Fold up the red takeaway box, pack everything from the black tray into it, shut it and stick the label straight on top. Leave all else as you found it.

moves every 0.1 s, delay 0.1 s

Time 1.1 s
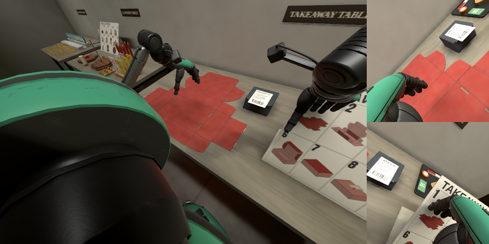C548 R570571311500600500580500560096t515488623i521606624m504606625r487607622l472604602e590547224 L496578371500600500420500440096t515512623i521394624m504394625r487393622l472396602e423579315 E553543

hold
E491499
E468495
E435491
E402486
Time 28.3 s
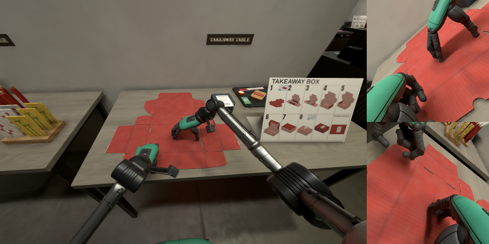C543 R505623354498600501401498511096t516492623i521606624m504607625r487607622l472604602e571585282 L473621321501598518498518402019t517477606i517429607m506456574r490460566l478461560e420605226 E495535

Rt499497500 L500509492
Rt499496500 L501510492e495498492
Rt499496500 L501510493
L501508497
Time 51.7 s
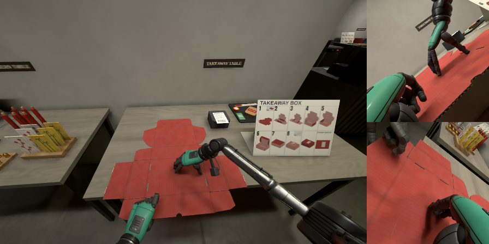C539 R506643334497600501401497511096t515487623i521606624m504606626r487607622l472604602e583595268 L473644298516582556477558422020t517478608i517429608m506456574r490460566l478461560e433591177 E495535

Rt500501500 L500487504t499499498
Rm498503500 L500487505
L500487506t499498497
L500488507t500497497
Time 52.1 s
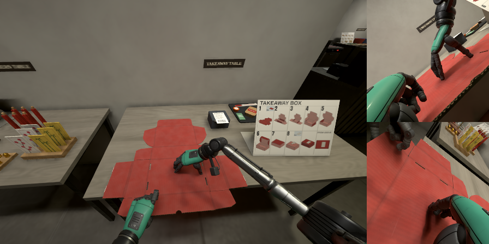C539 R506643334497600501401497511096t515487623i521606624m504606626r487607622l472604602e583595269 L473640299516582556477558422021t517479608i517429608m506456574r490460566l478461560e433591178 E495535

Rm499503500 L500488508
L499490506
Rt501502501 L499493505t501496498
L500496503
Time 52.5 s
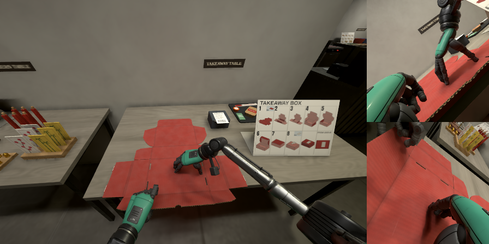C539 R506643334497600501401497511096t515487623i521606624m503606625r487607622l472604602e583595269 L473635302516581556478558422020t516478607i517429608m506456574r490460566l478461560e431592179 E495535

hold
Lt501495497
Rt500502500m500503500
L500498501
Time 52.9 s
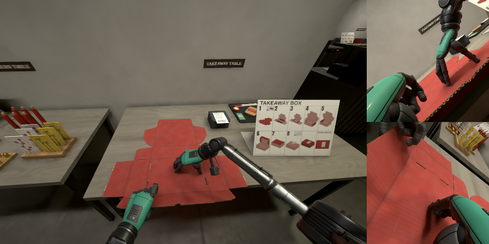C539 R506643334497600501401497511096t515488623i521606624m503606625r487607622l472604602e583595269 L473635302516581556477558422020t516478606i517429608m506456574r490460566l478461560e431592179 E495535

R501509499 L500497503
L499495505t501495498
R501510498t500503501m500503500 L499492508
R501511498t500504501 L500491511
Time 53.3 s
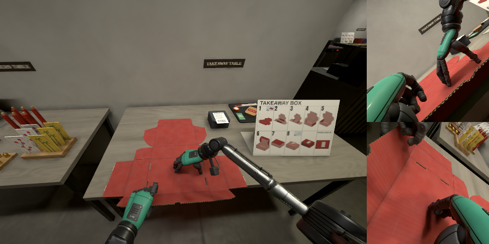C539 R506643334497600501401497511096t515488623i521606624m503607625r487607622l472604602e583595269 L473634304516581556477558422019t517477606i517429608m506456574r490460566l478461560e430593181 E495535

R501511498499499498500m501502500 L500491513
R501510498t501503500m502500500 L500492514t500495498
Rm503500500 L499493515
R501511498m503499501 L499495515
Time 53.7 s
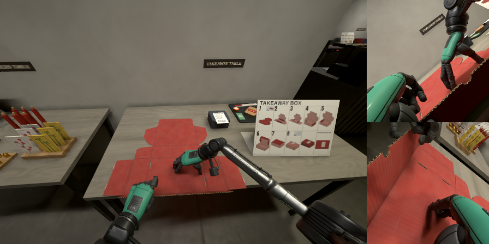C539 R506644334498600501401498511096t516489623i521606624m502609624r487607622l472604602e583595269 L473631308516581556478558422019t518477606i517429608m506456574r490460566l478461560e430596184 E495535

Rm503498501 L498497515
Rt500504501m503497502 L498498516t499496499
Rt499504501 L498499516
Rm503496502 L498501515
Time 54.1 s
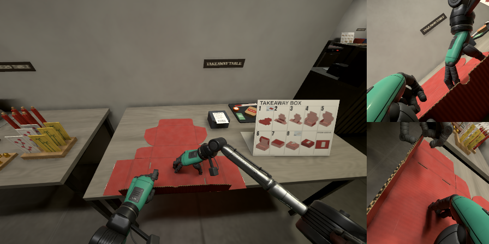C539 R506644335498600502401498511096t516489622i521606624m503609624r487607622l472604602e583595269 L472629315516581556478558422018t518476606i517429608m506456574r490460566l478461560e428600191 E495535

Rm503496502 L498502512
Rm503495502 L498502509t498496500
Lt498497500
Rm504494502
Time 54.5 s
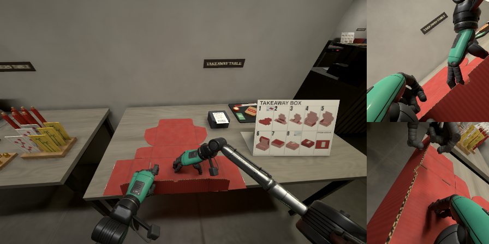C539 R506644335498600502401498511096t516489622i521606624m503609625r487607622l472604602e583595269 L472629318516581556478558422018t518476606i517429608m506456574r490460566l478461560e428601194 E495535

Rt498504501
Rm504493502
R502511497 Lt498498500
Lt498499500
Rm504492503
hold
Rt497504500m503491502
Rm503491502 Lt499500501
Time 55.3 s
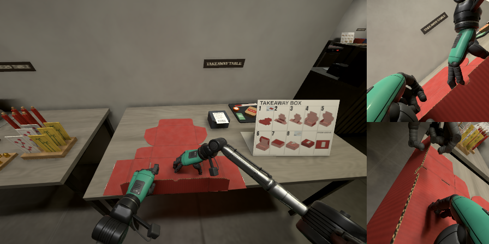C539 R506644335497600502401497512096t516489622i521606624m504609625r487607622l472604602e583595269 L472629318516581556478558422018t517475606i517429608m506456574r490460566l478461560e428601194 E495535

Rm503490502
Rt497504501
hold
Rm503489502 Lt499500500
hold
Rm503489502 Lt499501500
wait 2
Rm503489502 L498503500
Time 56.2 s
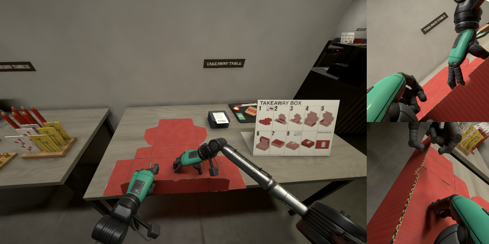C539 R506644335497600502401497512096t515488622i521606624m504607625r487607622l472604602e583595269 L472629319516581556478558422019t517477606i517429608m506456574r490460566l478461560e428601194 E495535

L498503497
L497503494
Rm503489502 L497502492
Rt497504501 L499503490
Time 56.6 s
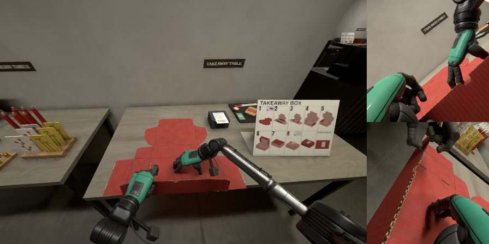C539 R506644335497600502401497512096t515488622i521606624m504607625r487607622l472604602e583595269 L471629316516581556478558422019t517477606i517429608m506456574r490460566l478461560e428600192 E495535

Rm503488502 L500504490
L500505490t500500501
L500506491
L500505493
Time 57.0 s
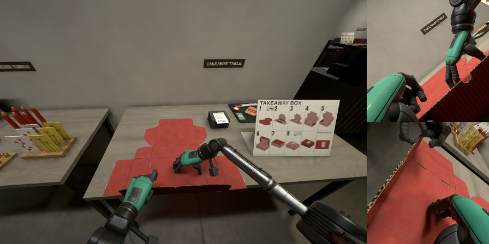C539 R506644335497600502401497512096t515488622i521606624m505606625r487607622l472604602e583595269 L472630311516582556478558422019t516477607i517429608m506456574r490460566l478461560e428597187 E495535

Rm502489503 L500504495t500499500
L500502498
hold
R503511498 Lt500499499
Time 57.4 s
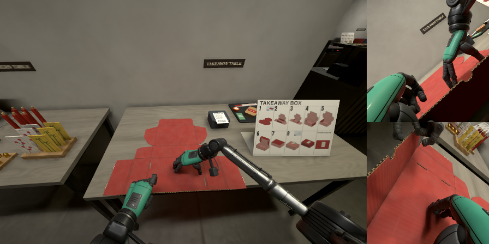C539 R506644335497600502401497512096t515488623i521606624m505606625r487607622l472604602e583595269 L471631309516582556478558422020t517477607i517429608m506456574r490460566l478461560e429596185 E495535

hold
hold
Rm501490502 Lt500498499
L501500501
hold
L501500502
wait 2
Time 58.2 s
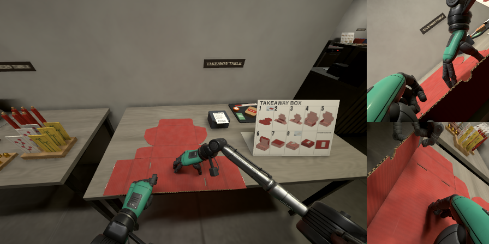C539 R506644334497600502401497511096t515488623i521606624m504606626r487607622l472604602e583595269 L472631309516582556478558422019t517477606i517429608m506456574r490460566l478461560e429596185 E495535

hold
hold
Rm501490501
hold
Rm501491501
hold
Lt501498500
Rm502491502
hold
hold
Rm502491503
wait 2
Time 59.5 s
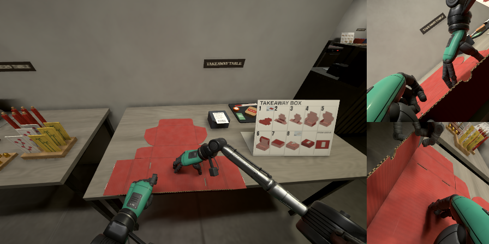C539 R506644334497600501401497511096t515488623i521606624m504606625r487607622l472604602e583595269 L472631309516582556478558422019t517477606i517429608m506456574r490460566l478461560e429596186 E495535

Rt498504500 Lt500498500
hold
Rm501491502 L502500504
L504499506
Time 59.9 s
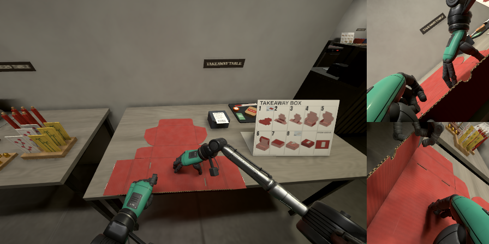C539 R506644335497600502401497511096t515488622i521606624m504607626r487607622l472604602e583595269 L472631310516582556477558422019t517477607i517429608m506456574r490460566l478461560e429597186 E495535

L505497509
L505496512
Rt499504501 L503497514t500497499
L501497515
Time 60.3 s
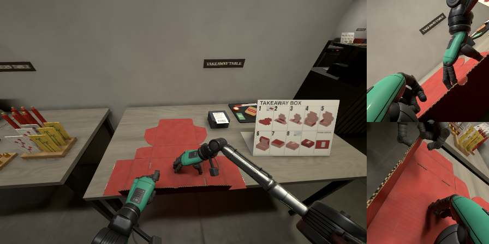C539 R506644335497600502401497511096t515488622i521606624m504607626r487607622l472604602e583595269 L474629313516582556477558422019t517477607i517429608m506456574r490460566l478461560e430599188 E495535

L500498515499500500500
Rm501491501 L500500515498500500500t499497499
L500502516496500501500
L499503516494500502500t499497499
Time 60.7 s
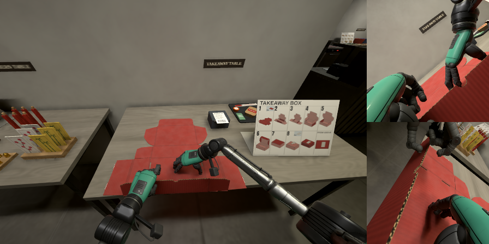C539 R506644335497600502401497511096t515488622i521606624m504606625r487607622l472604602e583595269 L474629320516583553477555420019t517477606i517429608m506456574r490460566l478461560e430603196 E495535

Rt499505501 L499504515493500502500
L499505515494500502500
L499507515494501502500
L499508515493501502500
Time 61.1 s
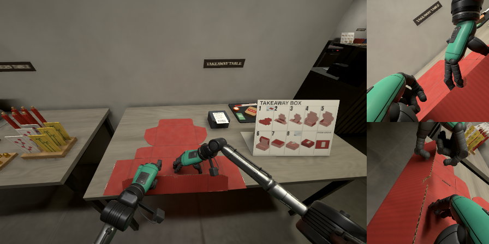C539 R506644335497600501401497511096t515488622i521606624m504607625r487607622l472604602e583595269 L474631324514588546476548416019t517477606i517429608m506456574r490460566l478461560e429605203 E495535

Rm502490502 L499507512494500502500
Rt500504501 L499505508
L500503505
Rm501490503 L500502503499500500500
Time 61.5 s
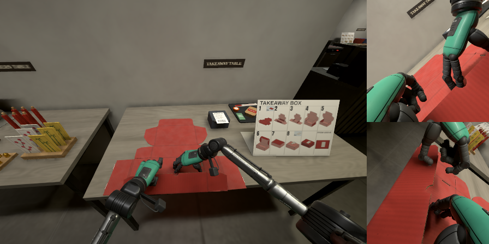C539 R506644335497600502401497511096t515488622i521606624m504607625r487607622l472604602e583595269 L474633328512591540475542413019t517477606i517429608m506456574r490460566l478461560e429607210 E495535

hold
L499501502
hold
Lt500497500
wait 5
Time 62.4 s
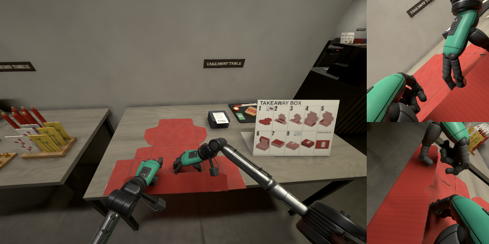C539 R506644335497600502401497511096t515488622i521606624m504606626r487607622l472604602e583595269 L474633328512591540475541413019t517477606i517429608m506456574r490460566l478461560e429607210 E495535

L500499499502500500500
L500497495504500499500
L500495490505500498500
Rm501491501 L500494487507500498500
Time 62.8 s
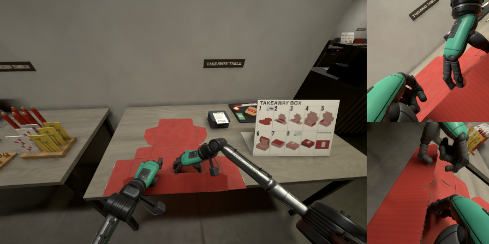C539 R506644335497600502401497511096t515488622i521606624m504606626r487607622l472604602e583595269 L474632326513589543475545414018t516476606i517429608m506456574r490460566l478461560e429606208 E495535

L500495485508500498500
L500496484508500498500t501500500
L501499484506500499500
L501501484503500499500
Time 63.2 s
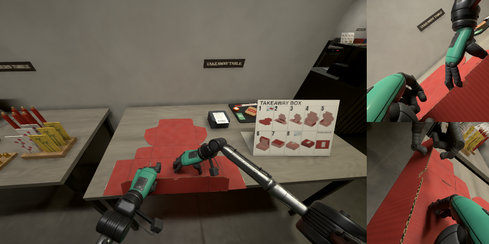C539 R506644335497600501401497511096t515488622i521606624m504606625r487607622l472604602e583595269 L474629319516583553477555420016t517474606i517429608m506456574r490460566l478461560e429603197 E495535

L500503485502500499500t500501501
Rm501491502 L500503486t500502501
L501503489
L501502492
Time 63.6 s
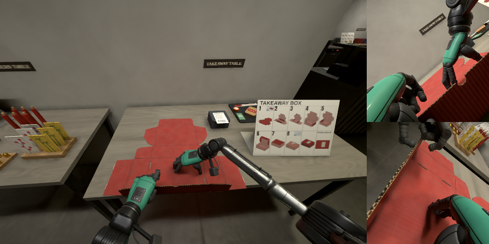C539 R506644335497600501401497511096t515488622i521606624m504606625r487607622l472604602e583595269 L474630312516582555477558422018t517476607i517429608m506456574r490460566l478461560e430598188 E495535

Rm501491503 Lt499501500
L500501500
hold
hold
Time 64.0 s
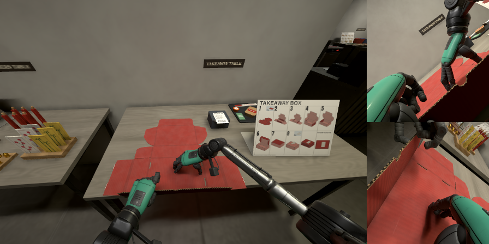C539 R506644334497600501401497511096t515489622i521606624m504606625r487607622l472604602e583595269 L474630311516582555477558422019t517477607i517429608m506456574r490460566l478461560e430598187 E495535

Lt500499500
hold
hold
hold
hold
hold
Rm501491501 Lt500499499
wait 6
Rm501490502
hold
hold
Rm501490503
hold
Rt500504500
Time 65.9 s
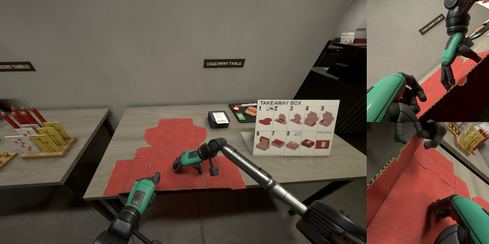C539 R506644334497600501401497511096t515488622i521606624m504606625r487607622l472604602e583595269 L474630311516582555477558422019t517477606i517429608m506456574r490460566l478461560e430598187 E495535

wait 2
Rt500504501 Lt501499500
Rm500490502
hold
Lt500499500
hold
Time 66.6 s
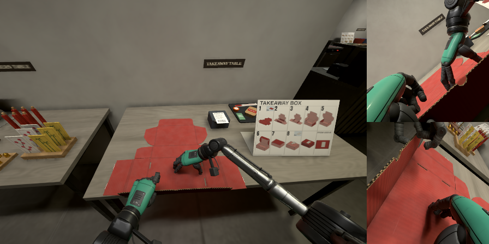C539 R506644334497600501401497511096t515488622i521606624m504606625r487607622l472604602e583595269 L474630311516582555477558422019t517477606i517429608m506456574r490460566l478461560e430598187 E495535

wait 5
Lt499500500
hold
Rm501491501 L500501500
L500502498
L500504496
Rt501505501m501491502 L501505493
L501506491
